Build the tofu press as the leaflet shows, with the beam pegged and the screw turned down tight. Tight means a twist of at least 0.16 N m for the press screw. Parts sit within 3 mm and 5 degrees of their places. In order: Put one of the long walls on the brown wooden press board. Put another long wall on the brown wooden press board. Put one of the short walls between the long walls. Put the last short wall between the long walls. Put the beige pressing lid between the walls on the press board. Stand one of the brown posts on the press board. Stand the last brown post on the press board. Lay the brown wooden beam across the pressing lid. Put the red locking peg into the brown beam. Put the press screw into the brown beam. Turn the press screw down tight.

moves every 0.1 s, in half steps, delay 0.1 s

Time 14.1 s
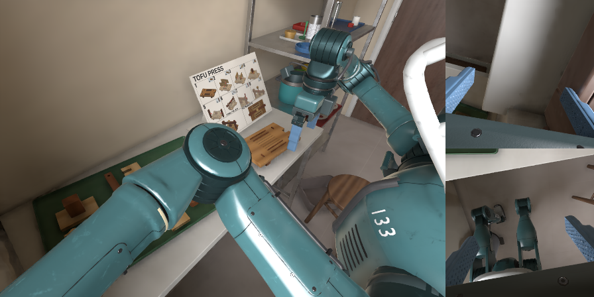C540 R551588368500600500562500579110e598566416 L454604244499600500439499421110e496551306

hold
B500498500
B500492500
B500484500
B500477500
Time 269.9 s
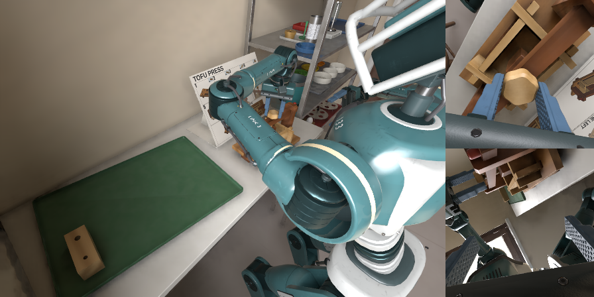C540 R608617448416531455534594501110e703591415 L551616440499600501406499535041e503570383

hold
L500500500500500500516
hold
hold
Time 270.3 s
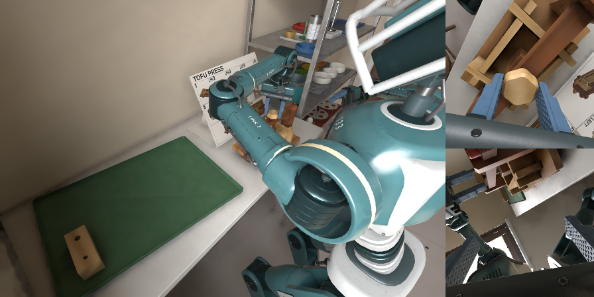C540 R608617448416531455534594501110e703591415 L551616440499600501407499537050e503570383

hold
L500500500500492500500
L500500500500454500500
L500500500500416500500
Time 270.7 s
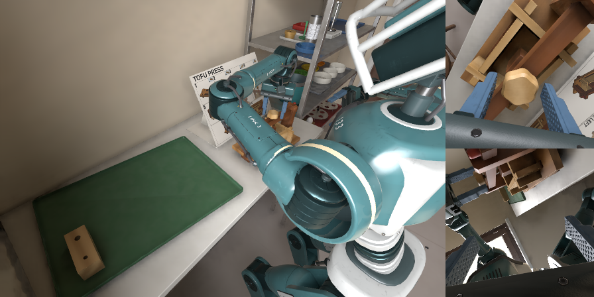C540 R608617448416531455534594501110e703591415 L551616440499600501406499535057e503570383

L500500500500396500500
L500498500500392500500
L500498500500392500500
L500500500500392500500
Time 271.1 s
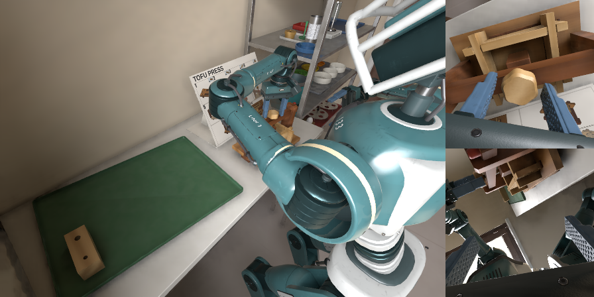C540 R608617448416531455534594501110e703591415 L551616440499600500410499457057e503569383

L500502500500390500500e499490497
L500502500500390500500
L502500501500392500500
L502498501500390500500
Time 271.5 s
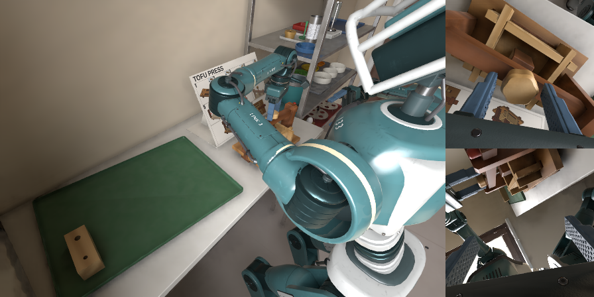C540 R608617448416531455534594501110e703591415 L551616440499600499459499409057e503567383

L500500500500390500500
L498500499500392500500
L498500499500392500500
L500498500500392500500
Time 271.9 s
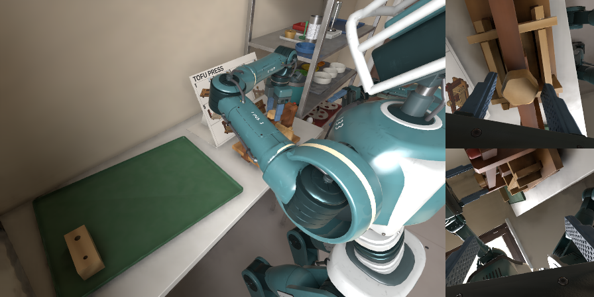C540 R608617448416531455534594501110e703591415 L551616441500600499538499407057e503566382

L500498500500392500500
L500500500500390500500
L500500500500390500500
L500500500499392502500e503484497
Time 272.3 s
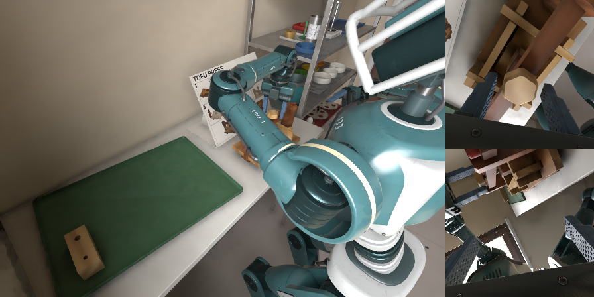C540 R608617448416531455534594501110e703591415 L550616441501600499593499463057e503564382

L500500500499392502500
L500500500500392500500
L500500500500392500500
L500500500500390500500
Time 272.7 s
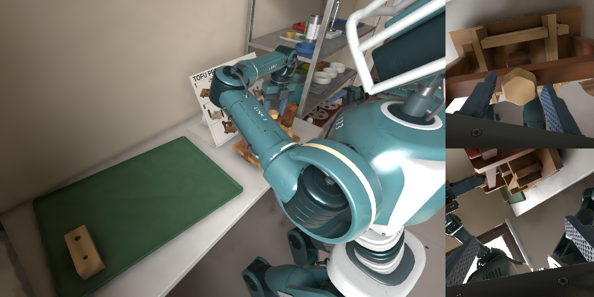C540 R608617448416531455534594501110e703591415 L550616441501600500586499550057e504560381

L500500500500392500500
L500500500500392500500
L499500502499390502500
L502500501499398502500
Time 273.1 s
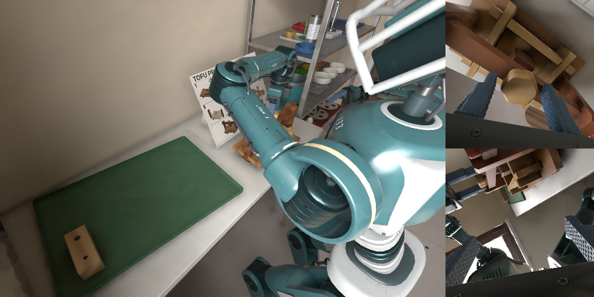C540 R608617448416531455534594501110e703591415 L550616440501600500534499594057e504558381

L502500501500436500500
L500500500500476500500
L498502499500496500500
hold
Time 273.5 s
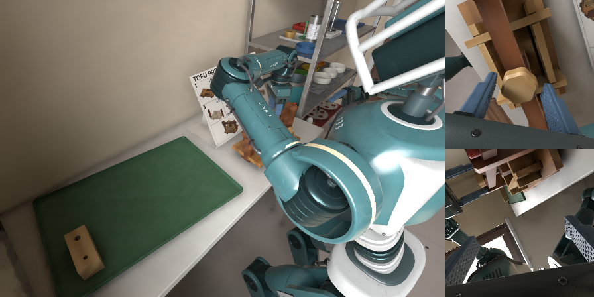C540 R608617448416531455534594501110e703591415 L550616440500600500485500599057e506556381

L500500500500500500495
L500500500500500500500
L500500500500500500495
hold
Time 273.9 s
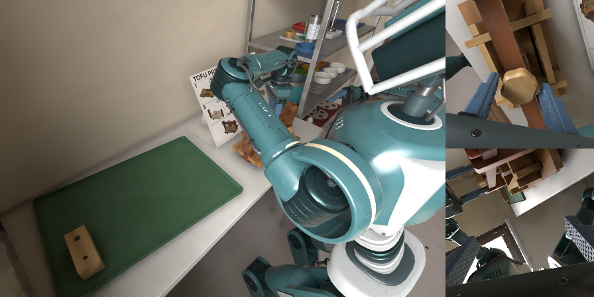C540 R608617448416531455534594501110e703591415 L550616440500600500485500599048e506556381

L500500500500500500495
hold
L500500500500500500495
hold
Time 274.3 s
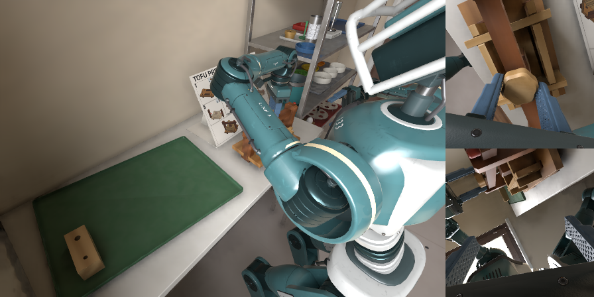C540 R608617448416531455534594501110e703591415 L550616440500600500485500599042e506556381

L500500500500506500500
L500500500500538500500
L498500499500570500495
L498500499500586500500
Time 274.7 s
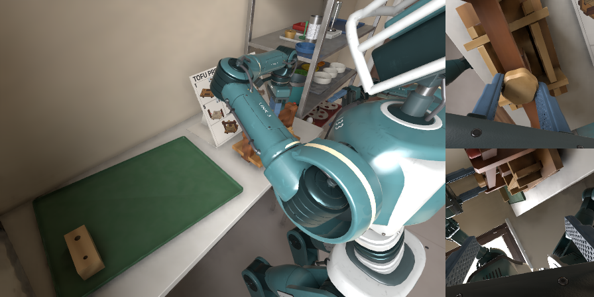C540 R608617448416531455534594501110e703591415 L550616440500600500496500600041e505556381

L500500500500588500500
L500500500500588500500
L500500500500588500500
L500500500500588500500
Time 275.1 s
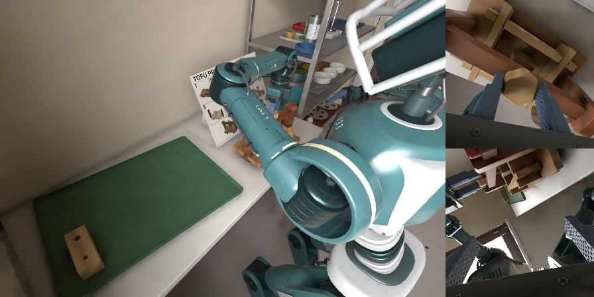C540 R608617448416531455534594501110e703591415 L550616440501600500557500582041e504559381

L500500500500582500500
L500500500500554500500
hold
L500500500
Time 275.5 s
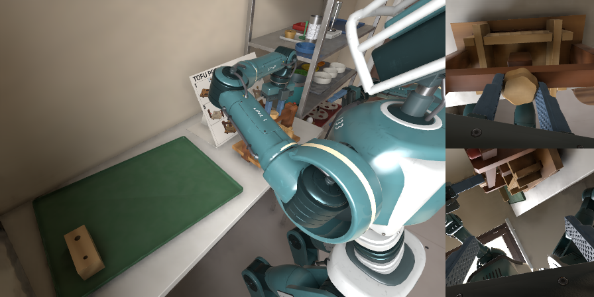C540 R608617448416531455534594501110e703591415 L550617441501600500591500541041e504561382

hold
L500500500500502500500
L500500500500510500500
L500500500500520500500
L500500500500524500500
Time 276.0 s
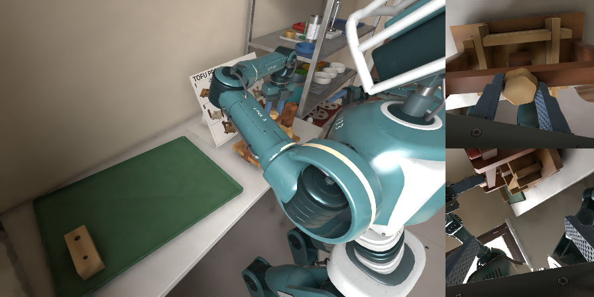C540 R608617448416531455534594501110e703591415 L550617441501600500593499538041e504561382

L500502500500524500500
hold
L500500500500506500500
hold
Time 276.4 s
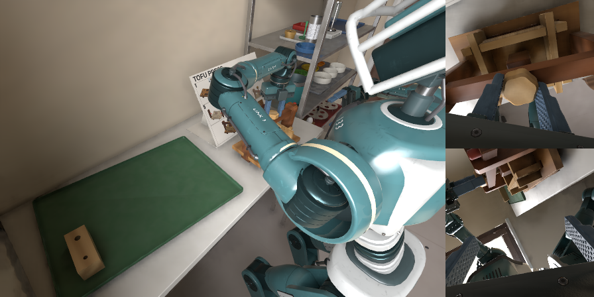C540 R608617448416531455534594501110e703591415 L550617441501600500597499524041e503562382

hold
L500502500500512500500
L500502500500520500500
L500502500500524500500
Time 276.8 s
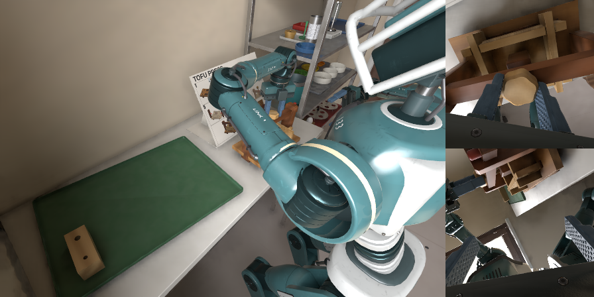C540 R608617448416531455534594501110e703591415 L550617441501600500598499521041e503562382

L500500500500524500500
L500500500500516500500
hold
hold
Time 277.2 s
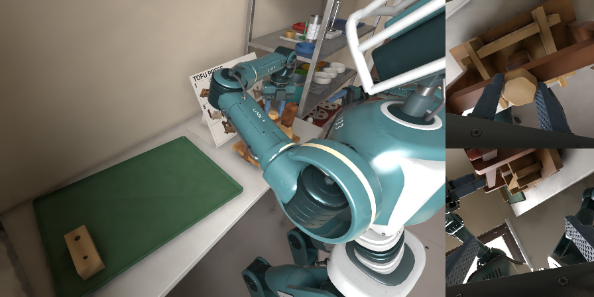C540 R608617448416531455534594501110e703591415 L550617441501600500600499507040e503562382

L500500500500512500500
L500500500500520500500
L500500500500522500500
L501500498500522500500
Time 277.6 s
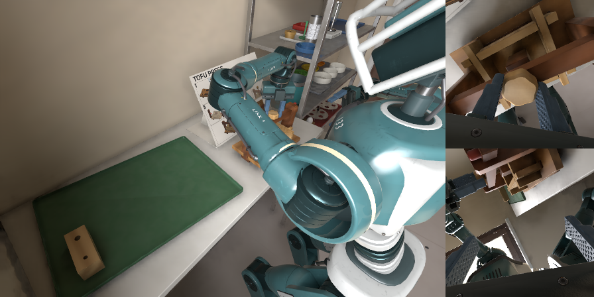C540 R608617448416531455534594501110e703591415 L550617441501600500600499500041e503563382

hold
L500500500500506500500
hold
hold
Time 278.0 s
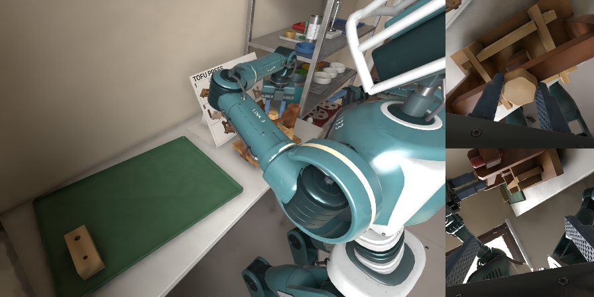C540 R608617448416531455534594501110e703591415 L550617440501600499600499491041e503563382

L500502500500502500504
L500506500
L500506500500506500500
L500506500500510500500
L500506500500512500500
L500506500500512500500
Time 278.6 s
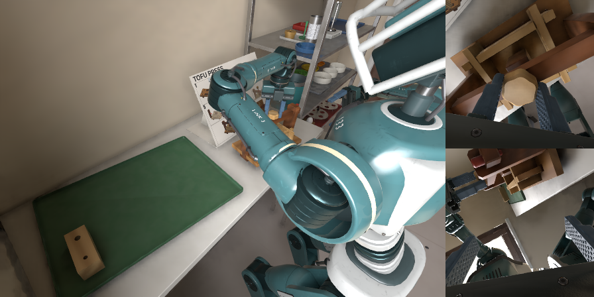C540 R608617448416531455534594501110e703591415 L550617441501600499599499488041e503563382

L500506500499514502500
L499506502499512502500
L499504502500510500500
hold
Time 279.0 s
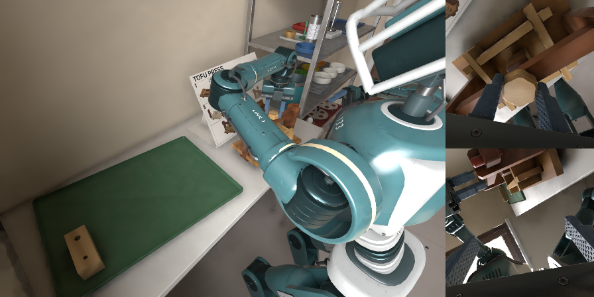C540 R608617448416531455534594501110e703591415 L550617441501600499598499482041e503563382

hold
L498504499500502500490
hold
L498504499500508500500
L500504500500512500500
L500504500500514500500
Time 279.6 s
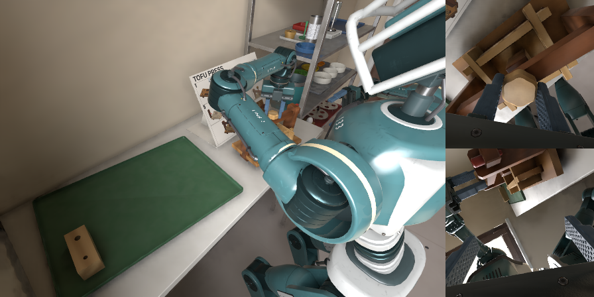C540 R608617448416531455534594501110e703591415 L550617441501600499598499479040e503564382

L502506501500516500500
L502504501500516500500
L501504498499514502500
L501504498500510500500
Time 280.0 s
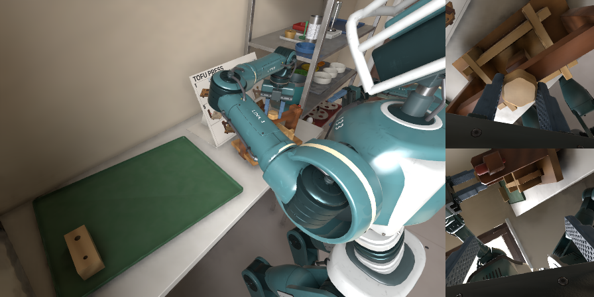C540 R608617448416531455534594501110e703591415 L550617441501600499596499471040e503564382

hold
hold
L500502500
L500500500
L500498500
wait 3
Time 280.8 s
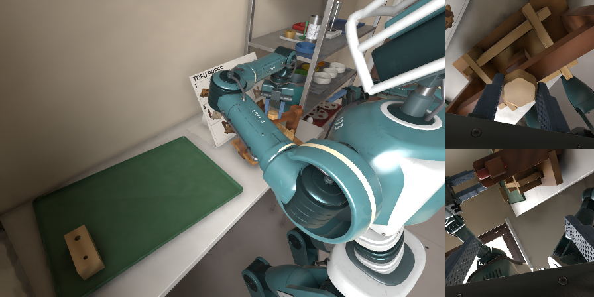C540 R608617448416531455534594501110e703591415 L550617441501600499595499467040e503564382

hold
L502498501
hold
hold
L500498500
hold
L500498500500502500519
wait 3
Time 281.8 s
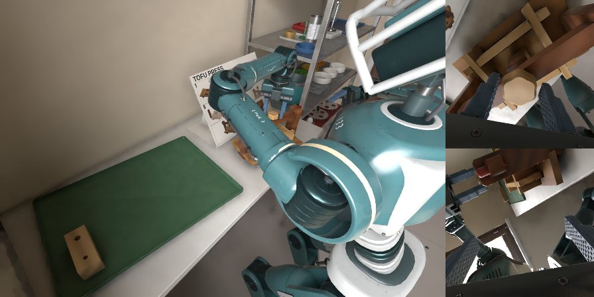C540 R608617448416531455534594501110e703591415 L550616441501600499594499467056e503564382

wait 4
L500502500
hold
hold
hold
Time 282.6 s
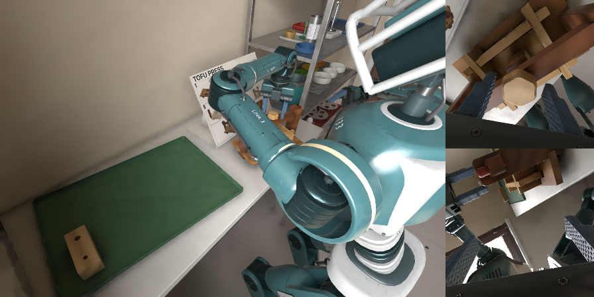C540 R608617448416531455534594501110e703591415 L550617441501600499594499466059e503564382

L500486500500500500540
L499468497500500500540
L499450487500500500540
L501438472500500500539
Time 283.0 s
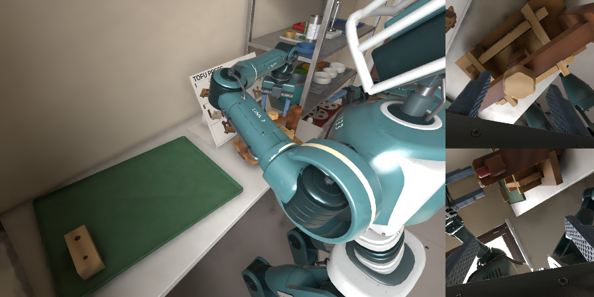C540 R608617448416531455534594501110e703591415 L550612440501600499594499467075e503562382

L499430450
L498428432
L496426422e468452458
L496428420
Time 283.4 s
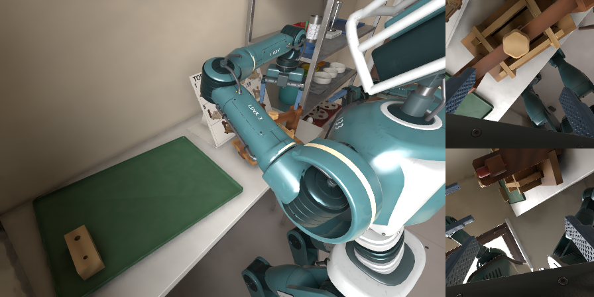C540 R608617448416531455534594501110e703591415 L550597429501600500594499466110e499554376

L494438430
L496454448
L496476472497500501500
L499492491
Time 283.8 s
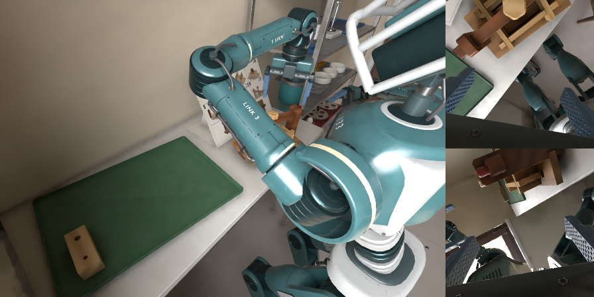C540 R608617448416531455534594501110e703591415 L550585416501600500594499466110e494547368

hold
L500500500
hold
hold
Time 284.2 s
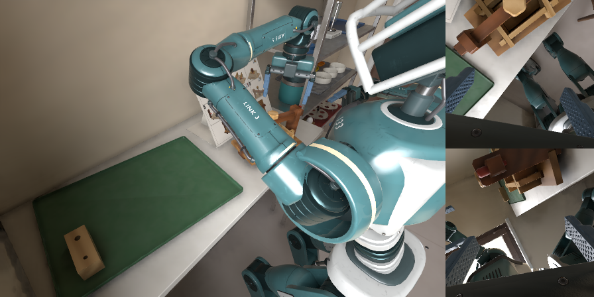C540 R608617448416531455534594501110e703591415 L550585415500600499594499466110e494546368

hold
hold
hold
hold
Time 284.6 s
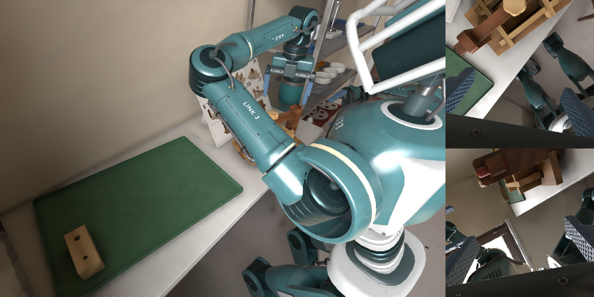C540 R608617448416531455534594501110e703591415 L550585415500600499594499466110e494546368

hold
hold
hold
hold
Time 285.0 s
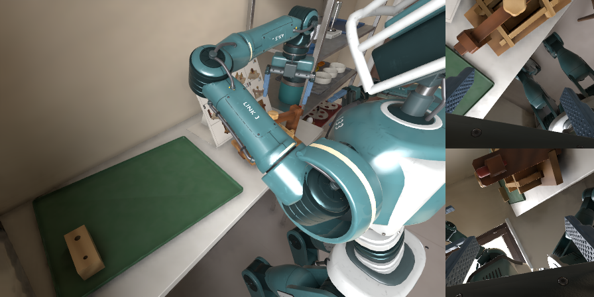C540 R608617448416531455534594501110e703591415 L550585415500600499594499466110e494546368

done
